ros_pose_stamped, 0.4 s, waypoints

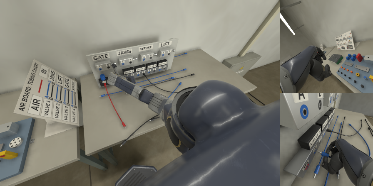R 613 -402 897, 46 -17 -87, -35 -94 0, 3, tips 19 34 106, 19 57 108, 6 45 62, -11 44 55, -22 42 51. L 480 414 1204, 47 32 -82, -67 -47 -57, 9, tips 18 -30 106, 18 -64 108, 7 -43 75, -10 -40 66, -22 -39 60. Base. Head -42 50. Camera 91 -51 1513, 48 -43 -77, -67 -74 0
right_pose: {position: {x: 0.6134, y: -0.4021, z: 0.8965}, orientation: {x: 0.953, y: -0.173, z: 0.247, w: 0.043}}
right_gripper: {position: 0.0025}
right_thumb: {thumb_x: 0.0186, thumb_y: 0.0337, thumb_z: 0.1063}
right_index: {index_x: 0.0192, index_y: 0.0574, index_z: 0.1076}
right_middle: {middle_x: 0.0064, middle_y: 0.0451, middle_z: 0.0617}
right_ring: {ring_x: -0.0106, ring_y: 0.0439, ring_z: 0.0552}
right_little: {little_x: -0.0220, little_y: 0.0424, little_z: 0.0507}
left_pose: {position: {x: 0.4803, y: 0.4138, z: 1.2042}, orientation: {x: -0.845, y: 0.443, z: -0.141, w: 0.266}}
left_gripper: {position: 0.0091}
left_thumb: {thumb_x: 0.0177, thumb_y: -0.0298, thumb_z: 0.1064}
left_index: {index_x: 0.0176, index_y: -0.0644, index_z: 0.1078}
left_middle: {middle_x: 0.0065, middle_y: -0.0432, middle_z: 0.0748}
left_ring: {ring_x: -0.0098, ring_y: -0.0399, ring_z: 0.0660}
left_little: {little_x: -0.0216, little_y: -0.0393, little_z: 0.0599}
base: {forward: 0.0000, left: 0.0000, turn_left: 0.000}
head: {pan: -0.732, tilt: 0.872}

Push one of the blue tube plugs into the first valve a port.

right_pose: {position: {x: 0.6227, y: -0.4080, z: 0.8898}, orientation: {x: 0.953, y: -0.173, z: 0.247, w: 0.043}}
right_gripper: {position: 0.0000}
right_thumb: {thumb_x: 0.0193, thumb_y: 0.0438, thumb_z: 0.1017}
right_index: {index_x: 0.0206, index_y: 0.0475, index_z: 0.1023}
right_middle: {middle_x: 0.0064, middle_y: 0.0452, middle_z: 0.0616}
right_ring: {ring_x: -0.0108, ring_y: 0.0441, ring_z: 0.0548}
right_little: {little_x: -0.0217, little_y: 0.0421, little_z: 0.0502}
left_pose: {position: {x: 0.4806, y: 0.4136, z: 1.2041}, orientation: {x: -0.845, y: 0.443, z: -0.141, w: 0.266}}
left_thumb: {thumb_x: 0.0177, thumb_y: -0.0297, thumb_z: 0.1063}
left_index: {index_x: 0.0175, index_y: -0.0645, index_z: 0.1077}
left_ring: {ring_x: -0.0101, ring_y: -0.0400, ring_z: 0.0665}
left_little: {little_x: -0.0211, little_y: -0.0385, little_z: 0.0592}
base: {forward: -0.0003, left: -0.0001, turn_left: 0.000}
head: {pan: -0.730, tilt: 0.872}
